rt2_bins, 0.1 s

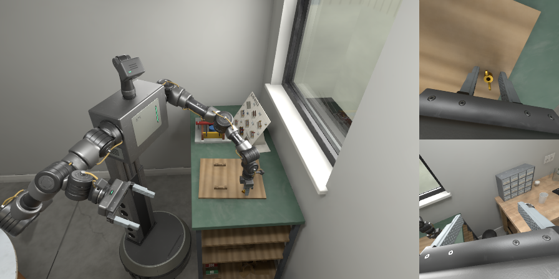R 460 -473 557, 93 21 -31, 21 -98 -1, 110. L 626 183 27, -1 0 -100, 47 -88 0, 40. Base. Camera 853 -840 1229, -32 71 -62, 91 42 0

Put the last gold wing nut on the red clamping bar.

0 128 128 128 128 128 128 0 128 128 128 128 128 128 255 128 128 128
